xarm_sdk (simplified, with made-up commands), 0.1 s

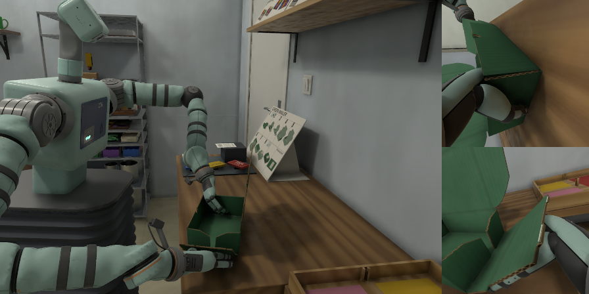R 463 -274 832, 12 84 -53, 99 -15 0, 81, tips 13 -10 103, 17 90 104, 3 89 105. L 500 -9 818, 64 0 -77, 4 100 4, 5, tips 13 -30 104, 18 -47 105, 4 -49 105. Camera 490 -896 1276, 0 96 -27, 100 1 2
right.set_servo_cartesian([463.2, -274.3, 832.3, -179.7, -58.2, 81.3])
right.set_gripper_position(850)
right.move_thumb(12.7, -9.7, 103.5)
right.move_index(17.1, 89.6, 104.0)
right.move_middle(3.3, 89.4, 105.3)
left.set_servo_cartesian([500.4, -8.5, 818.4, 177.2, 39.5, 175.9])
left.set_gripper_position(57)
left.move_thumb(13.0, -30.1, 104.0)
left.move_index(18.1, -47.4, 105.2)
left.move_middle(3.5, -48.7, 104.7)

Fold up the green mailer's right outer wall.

right.set_servo_cartesian([463.5, -273.7, 832.1, -179.8, -58.2, 81.5])
right.move_thumb(13.2, -10.6, 103.2)
right.move_index(18.5, 88.3, 104.1)
right.move_middle(3.3, 88.9, 105.2)
left.set_servo_cartesian([500.7, -8.9, 814.6, 176.7, 39.7, 175.8])
left.set_gripper_position(0)
left.move_thumb(14.1, -41.3, 99.7)
left.move_index(17.8, -41.8, 103.3)
left.move_middle(3.0, -45.7, 103.3)
